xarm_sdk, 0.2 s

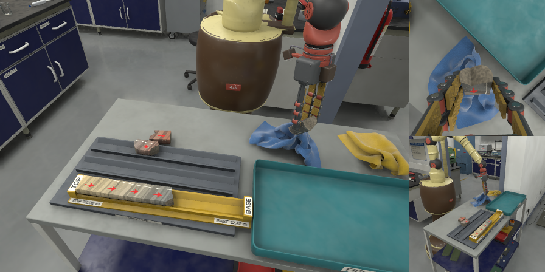R 523 207 157, 11 10 -99, 71 -70 1, 46. Base. Camera 1110 5 583, -74 -9 -67, -15 99 3
arm.set_servo_cartesian([522.7, 207.0, 157.1, 179.6, -8.3, 45.6])
arm.set_gripper_position(299)
base.move(0.0, 0.0, 0.0)

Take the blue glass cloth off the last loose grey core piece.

arm.set_servo_cartesian([529.4, 215.7, 162.7, 179.8, -10.9, 62.2])
arm.set_gripper_position(239)
